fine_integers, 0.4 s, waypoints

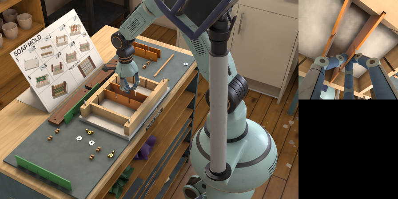R 406 -34 75, -10 3 -100, 0 -100 -3, 0, tips 0 -9 145, 5 5 144, -5 5 144. Base. Camera -285 1069 1168, 35 -66 -66, -88 -48 1
40588,-3422,7519,-31117,49,1502,0,0,-911,14531,530,490,14432,-494,485,14432,0,0,0

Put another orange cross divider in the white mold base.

40641,-3424,7081,-31122,46,1462,1777,0,833,13481,-1362,-764,12883,1445,-770,12884,3,1,0
